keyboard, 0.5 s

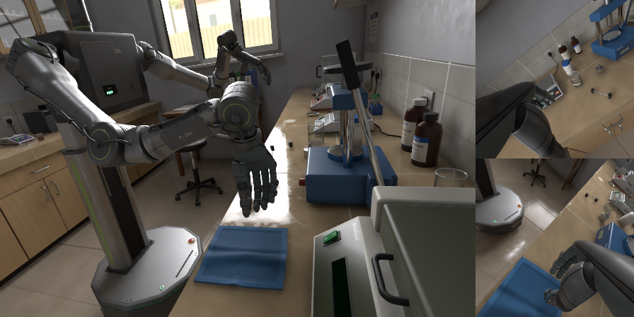R -18 332 512, -8 93 -35, 23 36 90, 33, tips 18 31 148, 25 81 150, 5 81 149, -15 81 145, -33 83 130. L 62 140 1286, 0 100 0, -96 0 29, 114, tips 18 13 147, 25 -124 148, 5 -124 149, -15 -125 145, -33 -123 122. Camera 409, -5 37 93, 99 13 0

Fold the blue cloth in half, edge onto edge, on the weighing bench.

R> d1 w2
